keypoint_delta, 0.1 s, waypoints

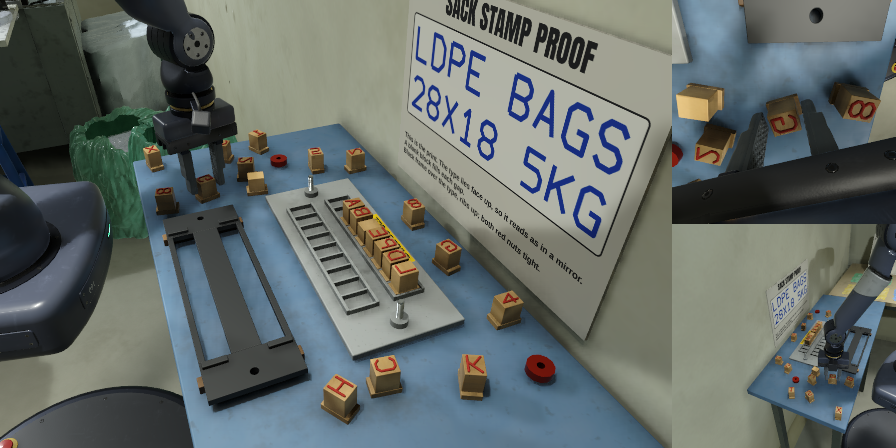R -211 428 711, 0 100 0, -78 -1 -62, 36. Camera 460, 0 59 81, 100 1 0

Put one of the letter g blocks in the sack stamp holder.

R499505500483501487518501514
